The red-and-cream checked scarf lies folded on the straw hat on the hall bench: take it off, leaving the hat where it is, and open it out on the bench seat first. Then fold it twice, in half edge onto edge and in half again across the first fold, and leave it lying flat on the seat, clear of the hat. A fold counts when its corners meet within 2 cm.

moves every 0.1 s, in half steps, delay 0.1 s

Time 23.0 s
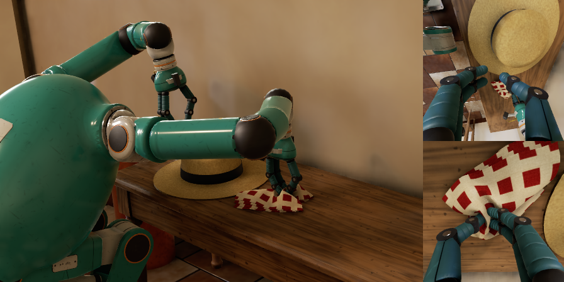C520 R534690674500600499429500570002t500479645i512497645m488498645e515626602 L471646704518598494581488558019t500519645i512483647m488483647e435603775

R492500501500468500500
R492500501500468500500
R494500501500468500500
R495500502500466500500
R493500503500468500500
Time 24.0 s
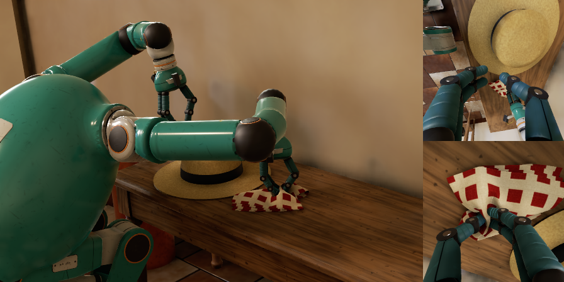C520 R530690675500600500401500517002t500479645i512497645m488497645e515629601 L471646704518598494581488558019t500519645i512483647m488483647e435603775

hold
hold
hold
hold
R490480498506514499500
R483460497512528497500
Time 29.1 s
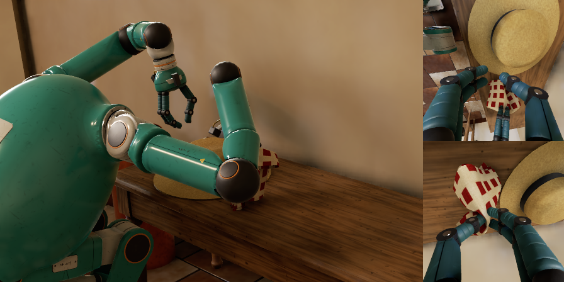C520 R511661671513594533431485571001t500479645i512497645m488497645e505644588 L471646704518598494581488558019t500519645i512483647m488483647e435603775

R511514486499500498500
R525526472497500497500e473524475
R528534464e462518469
R528534466497500497500
R528538466492500497500e470516476
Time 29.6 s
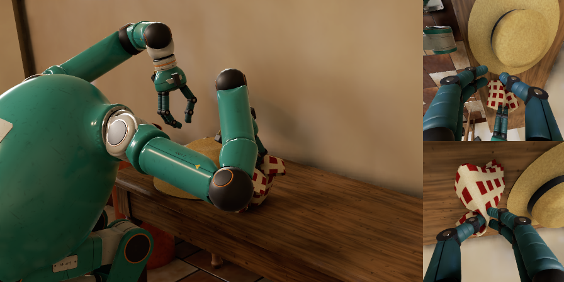C520 R515666665514594531431487571001t500479645i512497645m488497645e498649582 L471646704518598494581488558019t500519645i512483647m488483647e435603775

R527540466490502498500e470494476
R525542467488502499500e475492478
R524542470488502499500e479500483
R521540473487500501500
R519538474487500506500
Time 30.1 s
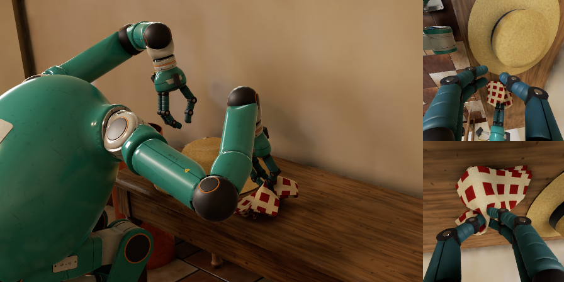C520 R522677657516596523431494573001t500479645i512497645m488497645e493650578 L471646704518598494581489558019t500519645i512483647m488483647e435604775

R518540477488500508500
R517538479488500508500
R507534490488500508500
R500534500490500507500
R499522503493500505500
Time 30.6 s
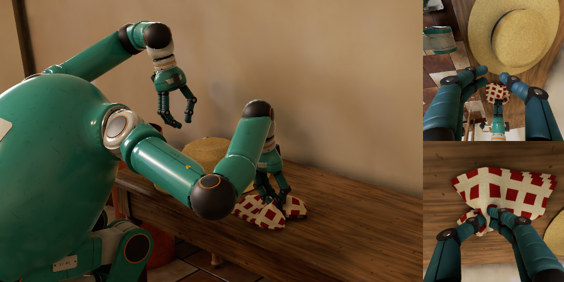C520 R526687651509599512431497573001t500479645i512497645m488497645e493648577 L471646704518598494581488558019t500519645i512483647m488483647e435603775

hold
R498500501
hold
hold
hold
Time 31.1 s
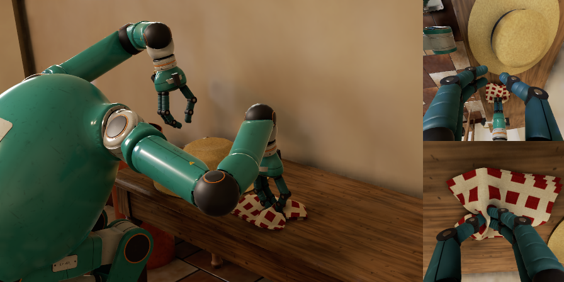C520 R525689651507599510431498573001t500479645i512497645m488497645e494647578 L471646704518598494581488558019t500519645i512483647m488483647e435603775

R494500511497500503500
R489500520492502506500
R493500514
hold
hold
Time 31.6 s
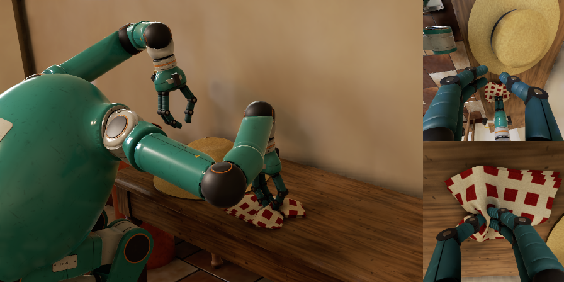C520 R524689654505600506432499574001t500479645i512497645m488497645e498643581 L471646704518598494581488558019t500519645i512483647m488483647e435603775

R500500500
hold
Rt500506498i500502499m500502499
Rt500501500i500515501m500515501
Rt500498501i500517501m500521502
Rt500496501i500522501m500521501
Ri500515501m500514501
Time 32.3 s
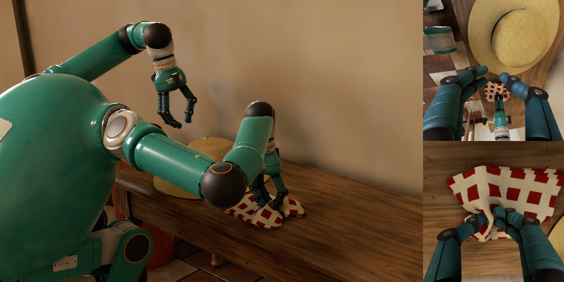C520 R524689654505600506432499573015t500479645i512510646m488512646e498644581 L471646704518598494581488558019t500519645i512483647m488483647e435603775

hold
hold
Ri500501500
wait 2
R496468502 L505506491496486500500
R492440506500496500500t500504500i500496500m500496500 L510512483492472501500
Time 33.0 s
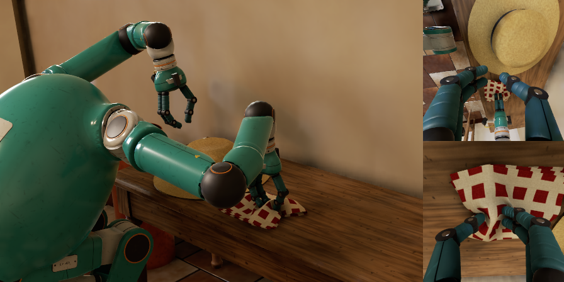C520 R524690654505600506432499573028t500477645i512522646m488522647e498644581 L471646704518598494581488558019t500519645i512483647m488483647e435603775

R482448513498484501500t500502500i500498500m500498500 L513514479490468502500
R473474518495472504500t500506499i500496499m500495499 L513514479489468500500
R468492521495466504500t500501500i500499500m500499500 L512516482491468500500
R465502524495462504500t500504499i500497499m500496499 L512514482491468500500
R461506526497462503500t500500501i500499501m500500501 L511514480491470500500
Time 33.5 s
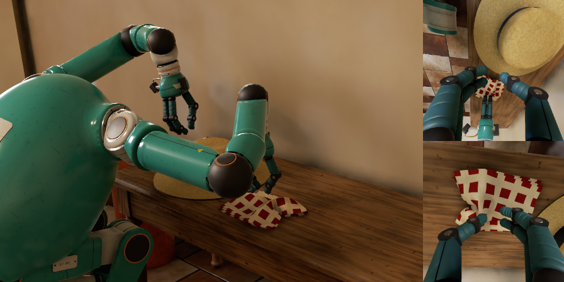C520 R518680658502600504420499560020t500481645i512519646m488518646e502640584 L474650699519598491562495578019t500519645i512483647m488482647e437604772

R461506526497464503500t500503500i500498500m500498500 L513514479491470500500
R461506526497464503500t500499501i500500501m500501501 L513514479491468500500
R464506523495466504500m500501500 L512512482491470500500
R478502514497480503500i500501500m500501500 L506508489494482501500
hold
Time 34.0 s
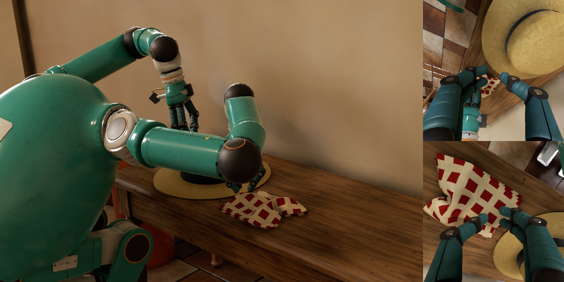C520 R507681664498600500404498528019t500482646i512518647m488518647e508633591 L478654693522597489535503594019t500519645i512482647m488482647e440606768

hold
R500500500502500499500
hold
R500500500500500500500
R498504501500498500500
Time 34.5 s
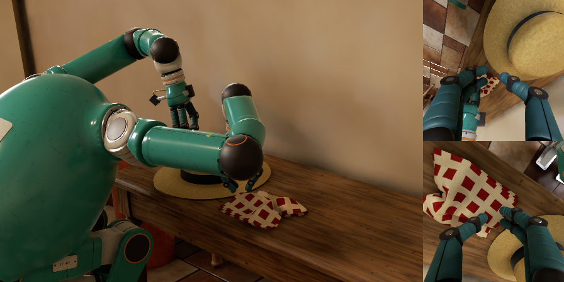C520 R507681665498600501404497528020t500481646i512518646m488518647e508633590 L478654693522597489534503594019t500519645i512482647m488482647e440606768

R484530503500494500500
R473552503500490500500
R478538501500492500500
R491514500
hold
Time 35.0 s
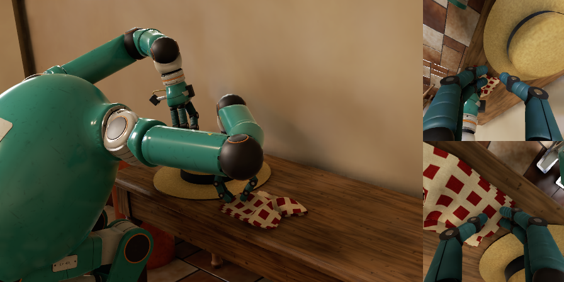C520 R503689665498600500403497522020t500481646i512518646m488518647e508633591 L478654693522597489534503594019t500519645i512482647m488482647e440606768

hold
hold
R500502500
R500506500
R500506500
R500506500
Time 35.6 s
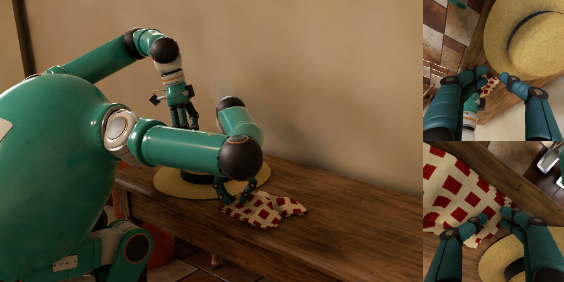C520 R503690665497600501403497522020t500481646i512518646m488518647e508633590 L478654693522597489534503594019t500519645i512482647m488482647e440606768

R500508500
R500508500
R500506500
R500506500
R500506500
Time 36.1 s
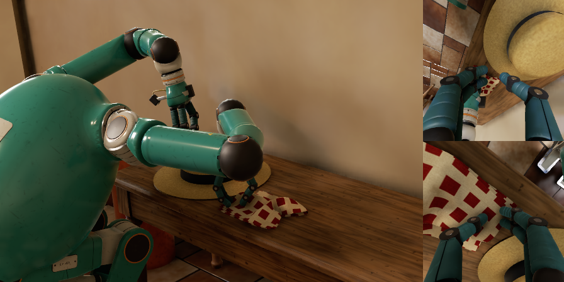C520 R503692665497600501403497522020t500481646i512518646m488518647e508633590 L478654693522597489534503594019t500519645i512482647m488482647e440606768

R500508500
R500508500
R500500500
Rt500499500
hold
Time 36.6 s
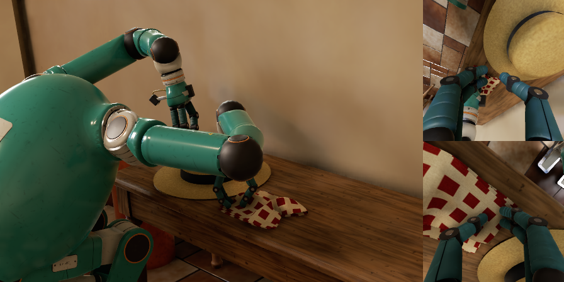C520 R503692665497600501403497522020t500481645i512518646m488518646e508633590 L478654693522597489534503594019t500519645i512482647m488482647e440606768

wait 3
Rt500502500i500498500m500498500
Rt500505500i500496500m500496500
Rm500495500
Rt500505500i500496500m500495500
Rt500505500i500496500m500495500
Rt500505500i500496500m500495500
Rt500505500i500496500m500495500
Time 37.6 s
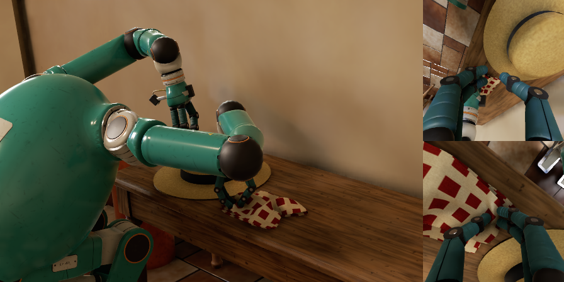C520 R503692665497600501403497522007t500488646i512512646m488511647e508633590 L478654693522597489534503594019t500519645i512482647m488482647e440606768

Rt500505500i500495500m500495500
Rt500505500i500495500m500495500
Rt500505500i500495500m500495500
Rt500506500i500495500m500495500
Ri500495500m500494500
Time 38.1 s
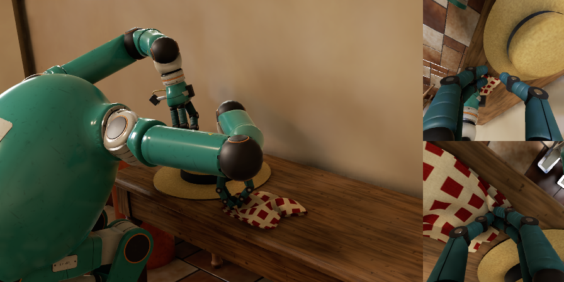C520 R503692665497600501403497522000t500493646i512507647m488507647e508633590 L478654693522597489534503594019t500519645i512482647m488482647e440606768

Rt500502499i500494500m500496499
Rt500506498i500497499m500495498
Rt500511495i500493496m500492496
Rt500515493i500491495m500489495
Rt500516493i500490495m500488495
hold
Rt500515493
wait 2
R505484498501500502500
R510468498502500504500
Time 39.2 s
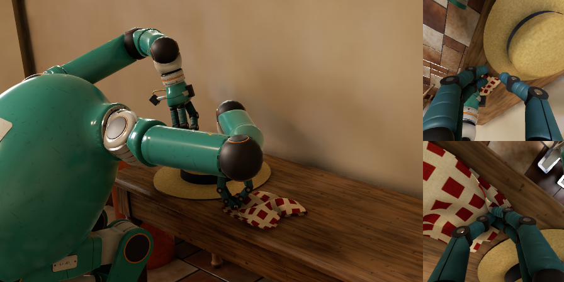C520 R503692665497600501403497522000t500495647i512505647m488506648e508633590 L478654693522597489534503594019t500519645i512482647m488482647e440606768

R512460497502500505500
R510462498502500505500
R505478498
R502492499
hold
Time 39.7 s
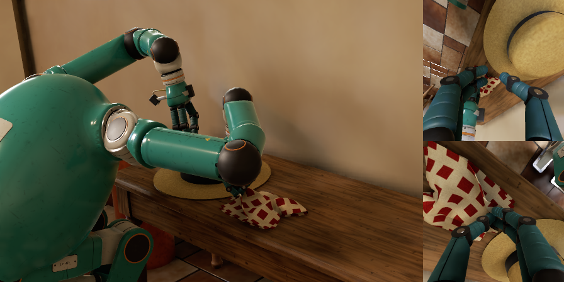C520 R505684665494600503403493522000t500495647i512505647m488506648e507635589 L478654693522597489534503594019t500519645i512482647m488482647e440606768

hold
hold
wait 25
R518490492504500505500 L515514485
R538478481507498510500 L529528467
R544474476508498514500 L536536458
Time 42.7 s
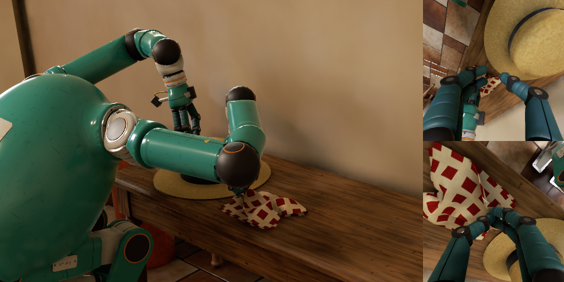C520 R508682663491600505403491522000t500495647i512505647m488506648e506636588 L480656691521597489534503594019t500519645i512482647m488482647e440606767

R543474479510498513500 L535536460
R541478480510498513500 L536538462
R540480478509498511500 L537540460500500500500
R539484480507498510500e495492493 L538544457503496507500
R538490481507500510500e495480493 L542552453506492515500
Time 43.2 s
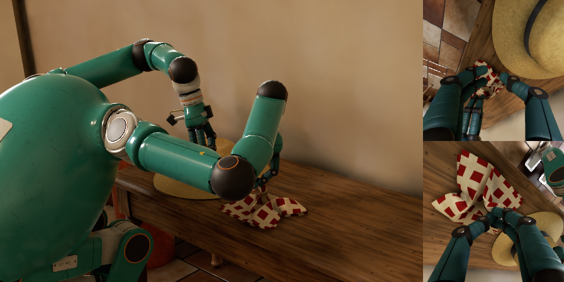C520 R519676658480597513404477518000t500495647i512505647m488506648e503642585 L490666680520597489534503594019t500519645i512482647m488482647e447612755

R536494482507500510500e496486495 L544558452506490519500
R534496483507500510500 L543558455506488519500
R530498484506500508500 L540554456507490516500
R525500487503500507500 L536548462506492513500
R520498491502500505500 L528536470504494509500
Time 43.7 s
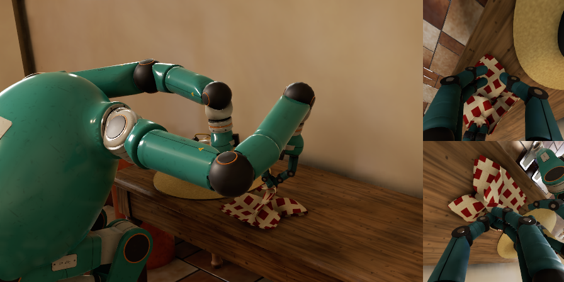C520 R528674653470594519407467517000t500495647i512505647m488506648e502639584 L501681668503600497525503597019t500519645i512482647m488482647e451621729

R513498494 L515520485502496505500
hold
hold
hold
hold
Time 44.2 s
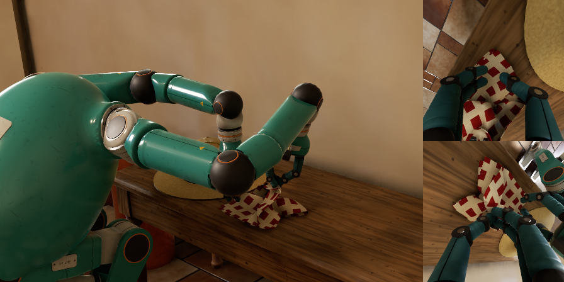C520 R530674652469593520408465516000t500495647i512505647m488506648e503639585 L504685665499600498522502597019t500519645i512482647m488482647e449625716

L500500500
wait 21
Re503510501 L500502500
L502518499500506500500
L504532500499510498500
L504524498499508498500
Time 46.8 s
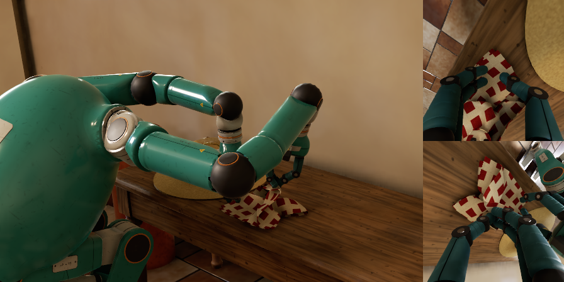C520 R530674652469593520408465516000t500495647i512505647m488507648e503640585 L504687665499600498524502597019t500519645i512482647m488482647e450627717

hold
R500500500
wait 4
L500504500
L500506500
L500508500
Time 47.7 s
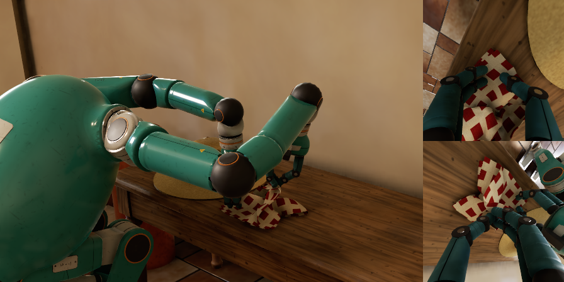C520 R530674652469593520408465516000t500495647i512505647m488507648e503640585 L504690665500600498527502596019t500519645i512482647m488482647e450629717

L500506500
L500506500
L500508500
L500508500
L500508500
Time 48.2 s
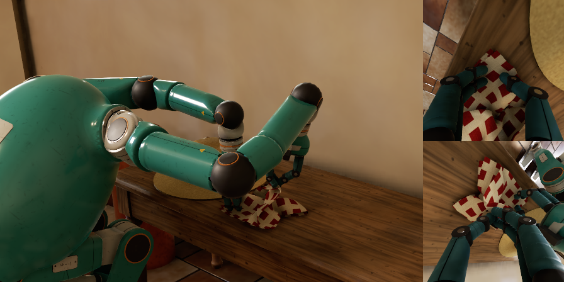C520 R530674652469593520408465516000t500495647i512505647m488507648e503640585 L504692665500600498527502596019t500519645i512483647m488482647e450630717

L500500500
Li500499500
hold
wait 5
L499502498504500498500
L499502498508500499500
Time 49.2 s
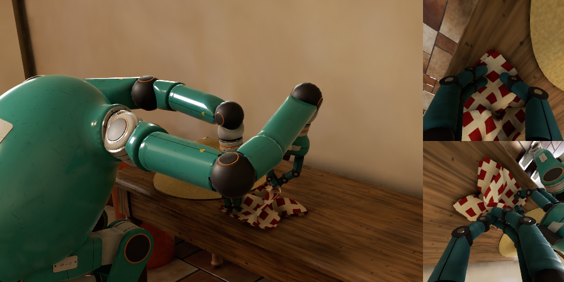C520 R530674652469593520408465516000t500495647i512505647m488507648e503640585 L504692665500600498527502596019t500519645i512482646m488482647e450630717

Lt500500501
L500502500504500498500i500499501
Lm500499500
hold
Lt500500499i500498501
